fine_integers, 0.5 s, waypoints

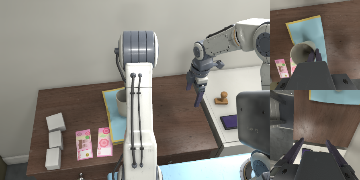R 654 -99 181, 0 0 -100, 100 7 0, 79. L 739 134 109, 14 3 -99, 0 -100 -3, 4. Camera 75 224 942, 64 -9 -76, -15 -99 0
65414,-9889,18088,21387,23007,-23,7938,73919,13424,10860,-31086,4,-2204,446

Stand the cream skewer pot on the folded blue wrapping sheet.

65410,-9901,18090,21386,23005,-18,7938,73515,13251,9164,-31076,6,-2175,0
